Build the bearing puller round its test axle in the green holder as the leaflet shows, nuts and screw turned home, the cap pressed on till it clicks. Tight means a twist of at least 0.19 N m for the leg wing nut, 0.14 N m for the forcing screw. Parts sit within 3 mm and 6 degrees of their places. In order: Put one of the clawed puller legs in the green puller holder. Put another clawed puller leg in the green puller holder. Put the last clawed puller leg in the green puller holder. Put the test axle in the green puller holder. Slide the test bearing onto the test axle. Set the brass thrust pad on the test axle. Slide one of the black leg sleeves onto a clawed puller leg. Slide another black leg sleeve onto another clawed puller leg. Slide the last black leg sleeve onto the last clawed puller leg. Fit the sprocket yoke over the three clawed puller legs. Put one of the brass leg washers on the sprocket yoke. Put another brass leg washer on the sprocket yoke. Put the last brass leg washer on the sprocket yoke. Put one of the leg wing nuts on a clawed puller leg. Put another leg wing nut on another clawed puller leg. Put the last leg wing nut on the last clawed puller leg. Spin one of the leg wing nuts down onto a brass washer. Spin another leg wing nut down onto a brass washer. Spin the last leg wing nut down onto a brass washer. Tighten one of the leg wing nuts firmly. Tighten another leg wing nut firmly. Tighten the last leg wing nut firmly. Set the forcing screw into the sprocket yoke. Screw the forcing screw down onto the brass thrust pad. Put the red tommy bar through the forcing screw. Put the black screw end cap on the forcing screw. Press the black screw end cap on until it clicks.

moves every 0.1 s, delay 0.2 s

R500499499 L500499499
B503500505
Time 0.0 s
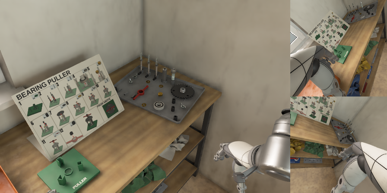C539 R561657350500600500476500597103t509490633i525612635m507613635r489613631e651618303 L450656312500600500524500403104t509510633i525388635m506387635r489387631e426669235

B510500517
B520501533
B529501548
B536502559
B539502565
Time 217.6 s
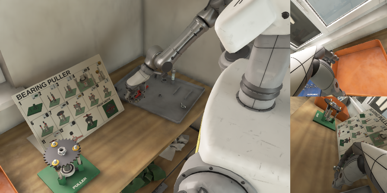C539 R490689464501600501410501457004t517537622i518567623m507548570r489546562e580582485 L389628305500600499595499468104t509510633i525388635m506387635r489387631e446625229

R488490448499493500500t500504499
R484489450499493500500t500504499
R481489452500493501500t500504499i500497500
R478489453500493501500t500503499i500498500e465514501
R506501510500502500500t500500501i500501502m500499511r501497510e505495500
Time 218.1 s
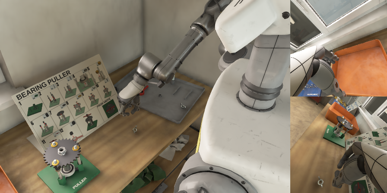C539 R483683436500600501416501445000t518541621i519563622m507548570r489546562e572591487 L389628305500600499595500468104t509510633i525388635m506387635r489387631e446625229

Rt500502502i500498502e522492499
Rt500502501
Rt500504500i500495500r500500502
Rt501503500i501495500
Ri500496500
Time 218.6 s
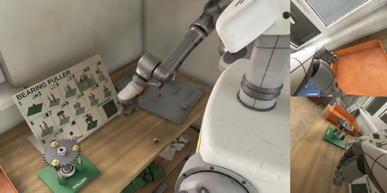C539 R485683439500600501415501447000t519544622i519561624m507547580r489543572e574590487 L390628305500600499595500468104t509510633i525388635m506387635r489387631e446625229

Rt499496504i499505505
Rt496481511i497524512
Rt493462513i496542511
Rt493459507i498541504
Rt495467500i500529497
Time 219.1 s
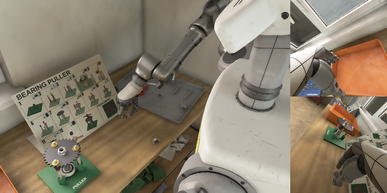C539 R484683439500600501415501447023t515526634i516584637m507547580r489543572e574590487 L389628305500600500595500468104t509510633i525388635m506387635r489387631e446625229

Rt497481497i501513497
Rt499490498
Rt499495499
hold
R504501498502500502500t500502500i500493501
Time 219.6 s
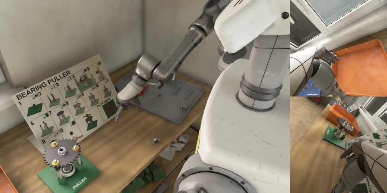C539 R484683439500600501415501447072t509492634i516612634m507547580r489543572e574590487 L389628305500600500595500468104t509510633i525388635m506387635r489387631e446625229

R511505494508500505500t501506500i500489501
R517507491513500508500t501509501i500488501
R518508490514500510500t502510500i500490500
R518508490514500510500t502510500i500490500
R518509491514501510500t502510500i500489500
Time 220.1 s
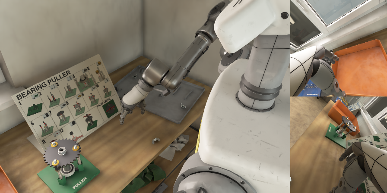C539 R489686437490598517415500447056t510500634i516598636m507547580r489543572e582599486 L389628305500600500595500468104t509510633i525388635m506387635r489387631e446625229

R517509491514501510500t502510500i500495500
R518509490515501510500t501505500i500496500
R518509490515500510500t501504500i500498500
R518509491514500509500t499500500i500499500e511530490
R518509491514501509500t500505500i500495500m500500498r500500498e510530490
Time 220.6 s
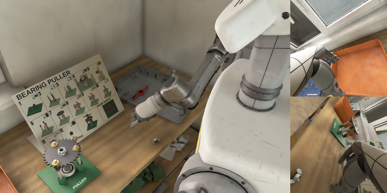C539 R498690433473587542415498448039t512512634i516588635m507547580r489543572e591615482 L389628305500600500595499468104t509510633i525388635m506387635r489387631e446625229

R518510491515501510500t500501500i500499500m500499500r499500500e511532488
R517510491515500510500i500498500m500499500r499500500
R517511491515500509500t500501500i500502500m500500501r500500501
R517511492515501509500t500501500
R518510492515501509500
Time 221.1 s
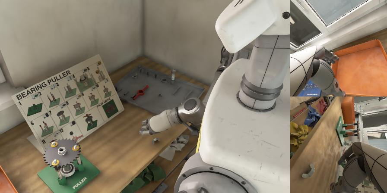C539 R507695429459566563415497448035t513514634i516585636m507546580r489543571e598632475 L389628305500600500595500468104t509510633i525388635m506387635r489387631e446625229

R517510492514501509500
R515510492513501508500
R512507494510500506500
R507503497505500503500
R502501499
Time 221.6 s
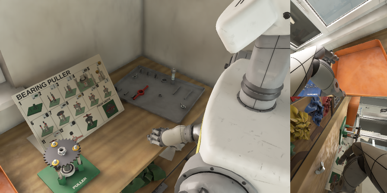C539 R514698426452542577414496448035t513515634i516587636m507547580r489543571e604644467 L389628305500600500595500468104t509510633i525388635m506387635r489387631e446625230

hold
hold
hold
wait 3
R500505500
R500511500
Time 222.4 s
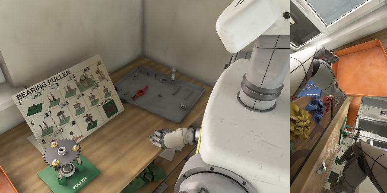C539 R515699425452541577414496449035t513515634i516587636m507547580r489543571e604645466 L389628305500600500595500468104t509510633i525388635m506387635r489387631e446625230

R500515500
R500517501501500500500e494506499
R501516501
R501515500
R501511499
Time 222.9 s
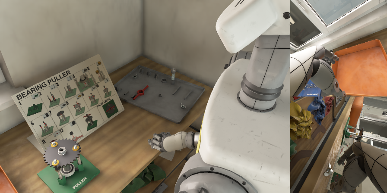C539 R514706426451540578414496448035t513515634i516587636m507547580r489543571e603648465 L389628305500600500595500468104t509510633i525388635m506387635r489387631e446625230

R500507500
R500504500
hold
hold
hold
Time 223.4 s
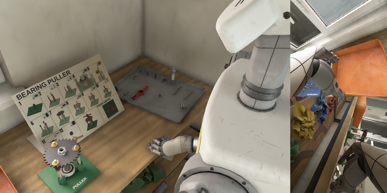C539 R514711426451540578414496449035t513515634i516587636m507547580r489543571e602650463 L389628305500600500595500468104t509510633i525388635m506387635r489387631e446625230

Rt500502500i500496500
Rt501503500i500495500
Ri500495500
Rt501503500i500495500
Ri500495500
Rt501503500i500495500
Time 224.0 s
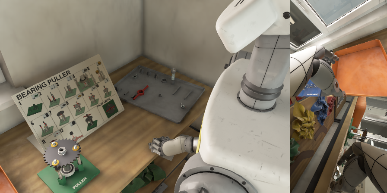C539 R514711426452540578414496449030t513518634i516581636m507547580r489543571e602650463 L389628305500600500595500468104t509510633i525388635m506387635r489387631e446625230

Rt501503500i500495500
Rt501504500i500494500
Rt501504500i500494500
Rt501504500i500499499
Rt500503500i500496499m500500499
